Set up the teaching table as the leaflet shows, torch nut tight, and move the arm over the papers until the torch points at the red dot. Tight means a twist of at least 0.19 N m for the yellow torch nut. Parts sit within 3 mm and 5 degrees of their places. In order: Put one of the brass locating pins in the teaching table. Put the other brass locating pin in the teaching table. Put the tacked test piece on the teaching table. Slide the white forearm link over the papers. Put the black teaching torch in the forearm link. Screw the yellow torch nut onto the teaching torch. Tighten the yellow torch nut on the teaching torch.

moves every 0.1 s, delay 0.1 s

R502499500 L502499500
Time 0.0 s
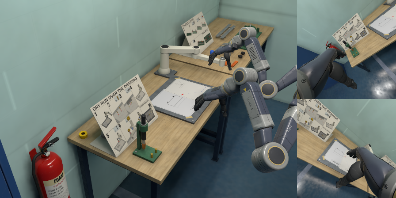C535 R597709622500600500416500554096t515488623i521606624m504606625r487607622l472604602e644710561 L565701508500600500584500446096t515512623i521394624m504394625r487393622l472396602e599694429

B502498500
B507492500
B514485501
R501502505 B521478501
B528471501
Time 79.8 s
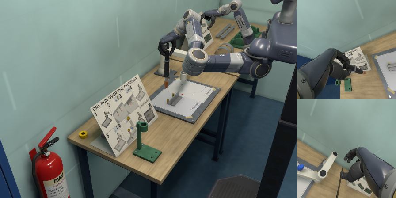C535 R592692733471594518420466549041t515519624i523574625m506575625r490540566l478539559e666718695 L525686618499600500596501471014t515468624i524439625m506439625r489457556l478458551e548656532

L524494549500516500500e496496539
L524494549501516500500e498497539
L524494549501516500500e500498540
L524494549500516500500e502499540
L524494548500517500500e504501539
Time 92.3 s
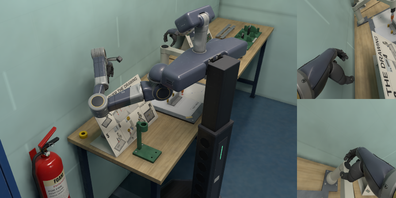C535 R534724738476594525435466568041t515519624i523574625m506575625r490540566l478539559e596750683 L439732627500600500488500401063t515492624i524414625m507413625r490460566l479461559e442714533

L467499456500509500500e508503482
L467500455499509500500e506502487
L467502456499510501500e505500489
L468505457500510501500e504498491
L469512457500509500500e503499493
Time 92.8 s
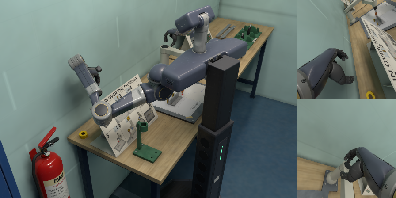C535 R534724738476594525435466568041t515519624i523574625m506575625r490540566l478539559e596750683 L419733601500600500468500405063t515492624i524414625m507413625r490460566l479461559e447716521

L471520460499508500500e502501496
L475531465499507500500
L480539472499506501500
L487547482500504501500
L494552490e506521501
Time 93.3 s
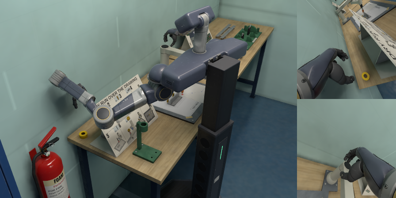C535 R534724738476594525435466568041t515519624i523574625m506575625r490540566l478539559e596750683 L405746584501600500457500410063t515492624i524414625m507413625r490460566l479461559e448720520

L498554496499501500500e507521502
L500554499e508522504
L502552500e507521505
L502548500500500501500
L501537500
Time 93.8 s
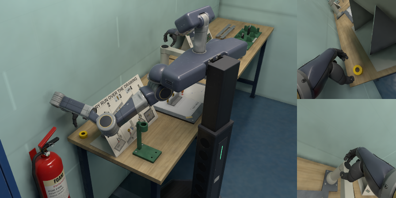C535 R534724738477594525435466568041t515519624i523574625m506575625r490540566l478539559e596750683 L403775581501600500455500411063t515492624i524414625m507413625r490460566l479461559e452732521

L501524500
L501511500
hold
hold
hold
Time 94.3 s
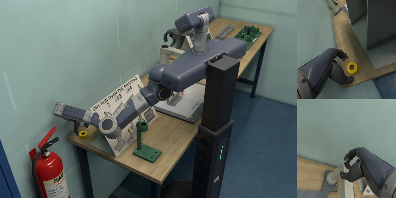C535 R534724738477594525435466568041t515519624i523574625m506575625r490540566l478539559e596750683 L403787581500600500455500411063t515492624i524414625m507413625r490460566l479461559e454737523

hold
hold
L502499501
hold
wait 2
L502504500
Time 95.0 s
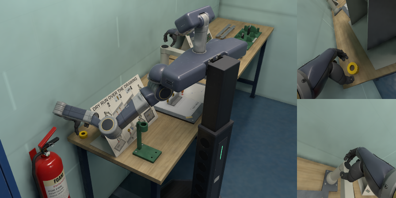C535 R534724738477594525435466568041t515519624i523574625m506575625r490540566l478539559e596750683 L403787582500600500455500411063t515492624i524414625m507413625r490460566l479461559e454737523

L503509500
L503514499
L502516499
L501514499
L501511499
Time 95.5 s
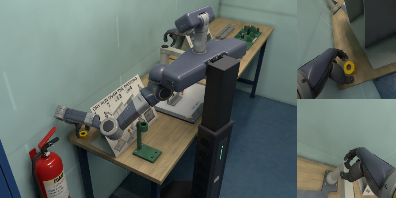C535 R534724738477594525435466568041t515519624i523574625m506575625r490540566l478539559e596750683 L404795582500600500455500411063t515492624i524414625m507413625r490460566l479461559e455740524

L501505500
hold
hold
L501499499
Lt500495500i500505500m500504500
Lt500487500i500513500m500512500
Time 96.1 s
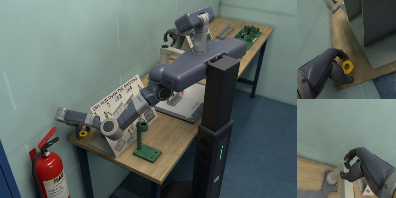C535 R534724738477594525435466568041t515519624i523574625m506575625r490540566l478539559e596750683 L404796582500600500455500411063t515492624i524414625m507413625r490460566l479461559e456741524

Lt500487500m500512500
Lt500499500i500501500m500501500
Lt500497500i499500500m500500499r500500499
Lt501491499i499503500m499503499r500500497l500500498
Lt501485498i499508499m499508498l501500497
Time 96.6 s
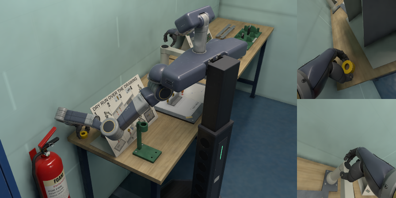C535 R534724738477594525435466568041t515519624i523574625m506575625r490540566l478539559e596750683 L404796582500600500455500411045t515483624i523423625m507422625r490460566l479461559e456741524

L501495500r500500497
L501491500t500486498i500509499m500507499r500500497l501499497e498494497
L501485500r500500497
L501481499r500500497l500500498
L501483499t501486497r500500497l500500498
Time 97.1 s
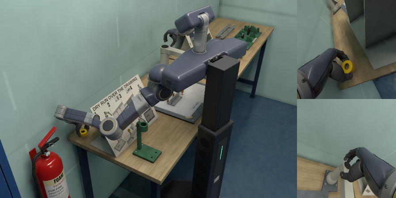C535 R534724738477594525435466568041t515519624i523574625m506575625r490540566l478539559e596750683 L404792582500600500455500411041t515481624i524425626m506424625r490460561l479460555e455739523

L501487500
L501493500t502486497r500499497l500499498
hold
hold
L501489500t501485497m500507498r500499499l500499499
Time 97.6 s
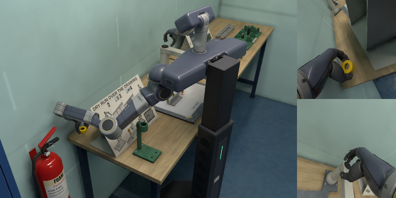C535 R534724738477594525435466568041t515519624i523574625m506575625r490540566l478539559e596750683 L404787582500600500455500411041t515480624i524425626m506424625r490459557l478459552e455737522

L501477500t501484497i499509498m500508498
L502463499500499500500t502483497r500499499
L502453498500498500500r499499499e494481493
L501446498500498500500e493476492
L502444497500497500500e492476494
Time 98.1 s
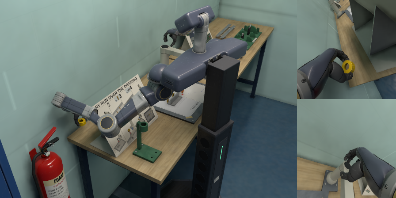C535 R534724738477594525435466568041t515519624i523574625m506575625r490540566l478539559e596750683 L404770581500600500457500410040t515480624i524425625m506425625r490458556l478459551e453732520

L502444497500495500500e494477495
L502444496500493500500e495475494
L503444493500491500500e497475492
L504445491500488500500e499476491
L504453489500484500500e503480488
